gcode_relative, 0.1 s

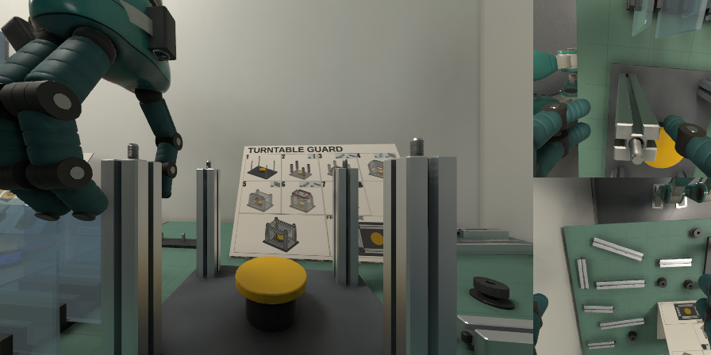R 303 -433 430, 0 0 -100, 0 100 0, 126, tips 0 -75 146, 12 74 147, -12 74 147. L 317 134 165, 1 -2 -100, 100 3 1, 63, tips 0 45 144, 12 -35 146, -12 -36 147. Base. Head 6 0. Camera 189 9 173, 100 10 0, 10 -100 0

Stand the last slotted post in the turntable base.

T2 G91 G1 X-0.5 Y-0.1 Z3.2 A0.0 B0.0 C0.0 S73.9
T2 M100 (thumb) 0.0 -6.9 0.9
M100 (base) 0.4 0.0 0.0
